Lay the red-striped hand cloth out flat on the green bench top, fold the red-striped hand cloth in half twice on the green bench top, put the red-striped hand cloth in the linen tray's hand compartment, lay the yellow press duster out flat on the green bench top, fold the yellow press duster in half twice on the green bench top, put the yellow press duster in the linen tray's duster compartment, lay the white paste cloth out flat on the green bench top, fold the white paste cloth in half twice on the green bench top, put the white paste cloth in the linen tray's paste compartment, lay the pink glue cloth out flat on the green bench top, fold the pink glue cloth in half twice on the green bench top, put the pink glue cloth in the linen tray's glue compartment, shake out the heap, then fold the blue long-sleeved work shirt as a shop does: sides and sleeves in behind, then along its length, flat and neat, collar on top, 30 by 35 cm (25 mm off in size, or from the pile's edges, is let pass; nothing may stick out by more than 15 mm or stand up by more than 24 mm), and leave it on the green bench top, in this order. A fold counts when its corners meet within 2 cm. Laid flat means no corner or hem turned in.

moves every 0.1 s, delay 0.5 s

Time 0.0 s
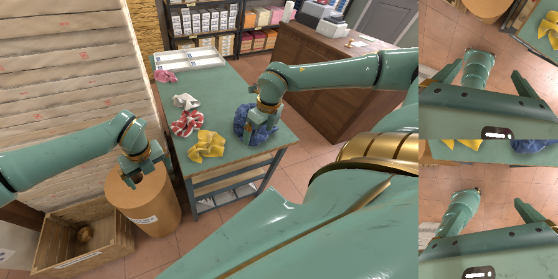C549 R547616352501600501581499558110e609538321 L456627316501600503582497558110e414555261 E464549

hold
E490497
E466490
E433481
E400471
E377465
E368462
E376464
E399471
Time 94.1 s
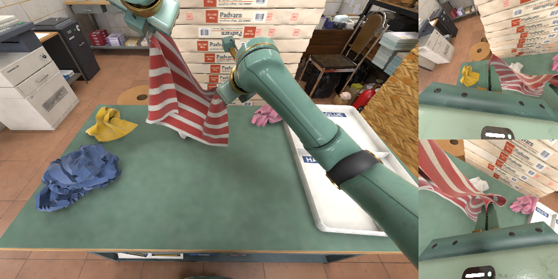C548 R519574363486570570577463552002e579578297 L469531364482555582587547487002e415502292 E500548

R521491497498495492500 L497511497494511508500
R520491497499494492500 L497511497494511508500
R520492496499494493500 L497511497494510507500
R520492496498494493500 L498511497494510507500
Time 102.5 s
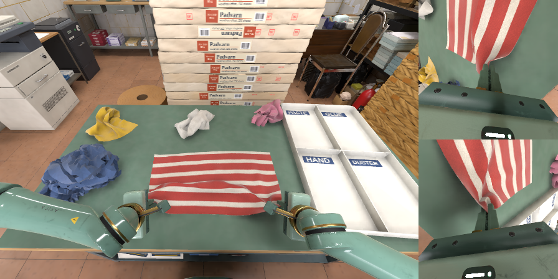C548 R561640302500581559510442581002e623592234 L457638305502583555507555417002e389568278 E500548

hold
L500500499
hold
hold
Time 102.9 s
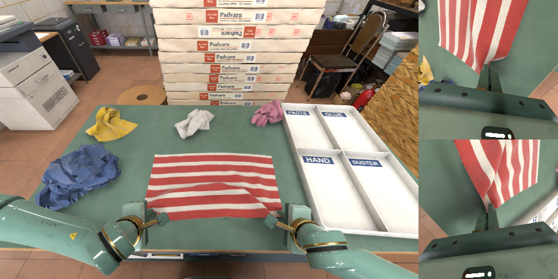C548 R561644295500581559510442581002e624592228 L457643298502583555507555417002e390573275 E500548

hold
R501500497499499500500 L498500497499501501500
R502500495498499500500 L497500495498501501500
R502499494497499499500 L497499493497501500500
R502500494496499499500 L496499493497501500500
R502500494497499499500 L496500494497501501500
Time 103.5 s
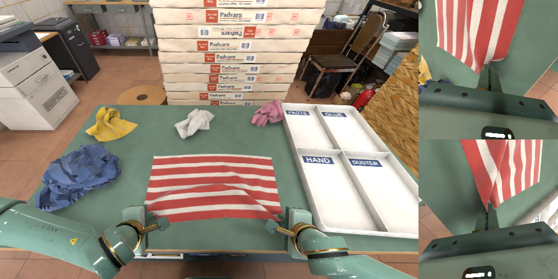C548 R561645294500581558510442581002e624591228 L457643297502583555507555417002e390574274 E500548

R503500494497499499500 L496501494497501501500e499495502
R503499494497499500500 L497500494496501501500
R503499494497499500500 L497500494496501501500
R503500494497499499500 L496500494497501501500
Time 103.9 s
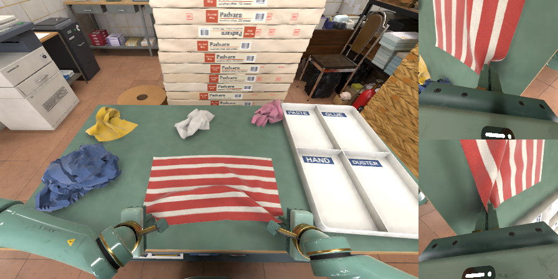C548 R562645292500583556509444582002e625590228 L456643296502585553506553415002e389573274 E500548

R503500494496499499500 L496500494497501501500
R503500494496499499500 L496500493497501501500
R502500494497499500500 L497500494497501500500
R501500496 L498500496498501500500
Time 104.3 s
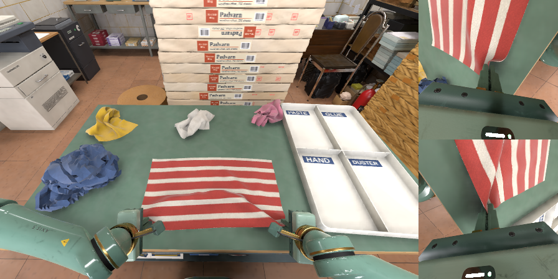C548 R563645290500585552507448585002e626589228 L455644293502587549504549413002e387571274 E500548

hold
hold
hold
hold
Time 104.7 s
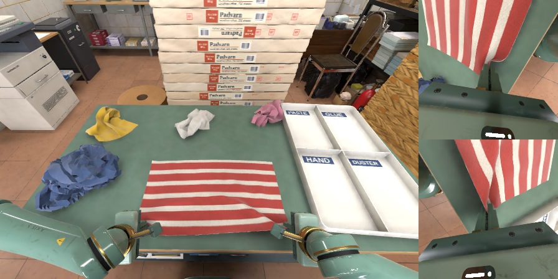C548 R564645287500588547505453588002e628587228 L453644290501590544502544410002e386570272 E500548

hold
L500500500
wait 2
R500500499500500500506 L500500500500500500514
L500500500500500500506
hold
R500499500
R500499500500500500507 L500500500500500500507
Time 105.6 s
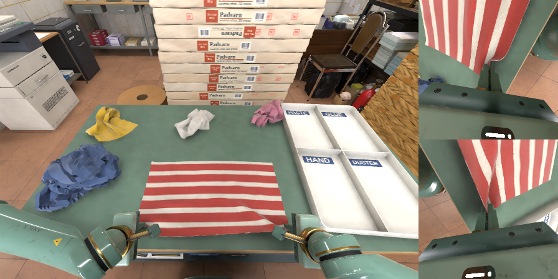C548 R564645286500588547505453588002e628586228 L453644290502590543501543410002e385569272 E500548

hold
R500500500500500499507 L500499500500500500506
hold
R500500500500500500500
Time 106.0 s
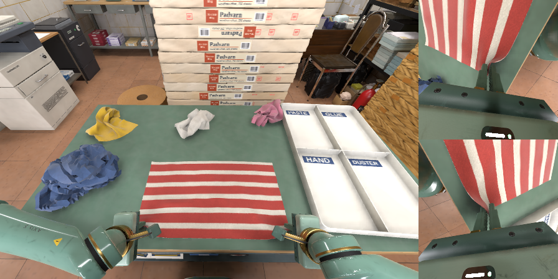C548 R564645286500588547505453588006e628586228 L453644290502590543501543410007e386569272 E500548

R503500497497500500500 L496500497498500500500
R507500493494499500500 L491501494494501500500
R510499491492498500500 L488500492491501501500
R511500491491498500500 L488499491490501501500
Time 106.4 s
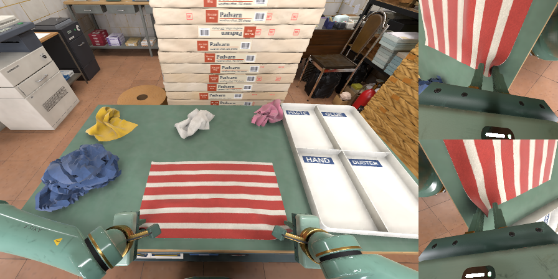C548 R564645286500588547505453588020e628586228 L453644290502590543501543410020e386569272 E500548

R511500491490499499500 L488500491490502501500
R511500491490499499505 L487500491491502500505
R510493494490499500500 L487493494490501500500
R510484497489500500505 L489482497489500501505
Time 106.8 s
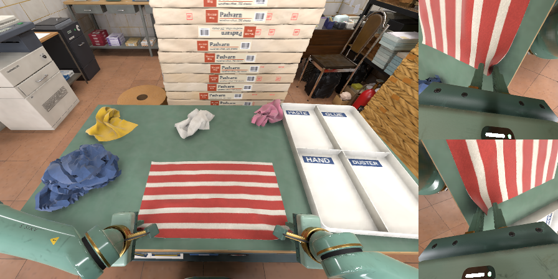C548 R566645285500590543504457590020e629585229 L451644289502592540501540408020e384567271 E500548

R509477500488500500500 L491476500488500501500
R508475501488500500500 L491474502488500500500
R506476511490500500500 L492477511490500500500
R504479526494500500504 L495480525494500500504e502480508
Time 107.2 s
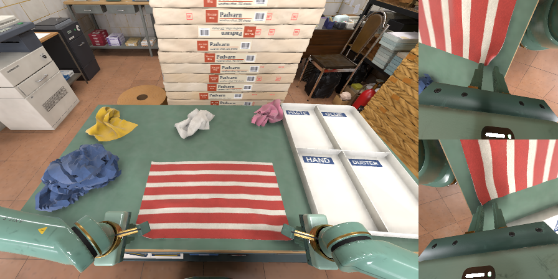C548 R571644281500596529502472596025e634577232 L445644284502597525498525403025e378559267 E500548

R503481537496500500500 L498483537497500500500
R503482540 L499484541498500501500
R502482540498500500500 L499483540498500500500
R502483540498500500504 L498482539498500500504
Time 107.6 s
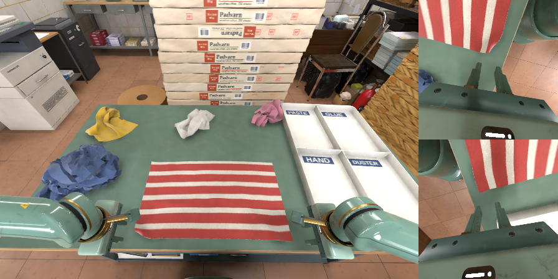C548 R574635281500599512502488599030e636572239 L441635285502600508498508400030e375550265 E500548

R502484540498500500500 L497483540498500500500
R503484539498500500500 L498485540498500500500
R503484538498500500500 L498485539498500500500
R502484538498500500500e484500529 L498485538498500500500
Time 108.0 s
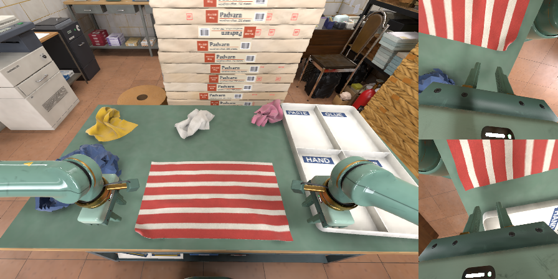C548 R576628294500600507502493600034e633574247 L440629298501600504498504400034e377545270 E500548

R501488529 L499488528
R501494513500500500505 L500494513499500500505
hold
R500499499501500499497 L500499499501500500497
